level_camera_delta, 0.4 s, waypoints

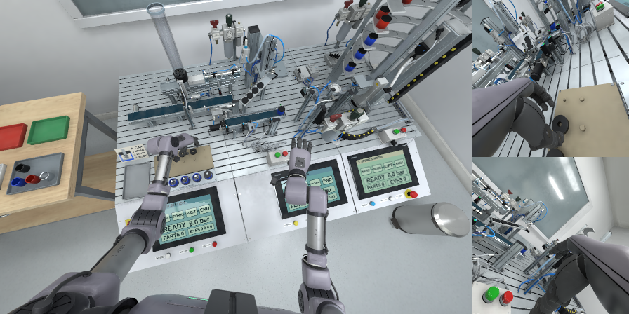R 255 675 282, 27 80 53, 11 -58 81, 96, tips 15 -12 123, 26 105 124, 5 106 125, -16 106 122, -40 102 103. L -243 830 371, 2 100 1, -67 2 -74, 50, tips 15 -14 124, 23 -79 125, 5 -80 125, -11 -40 66, -27 -38 59. Base. Camera 886, 0 93 36, 100 0 0

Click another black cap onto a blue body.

R500500500500500500500 L498527503501500500501t500499500i500501500m500500500r500499499l500500500 B500500500
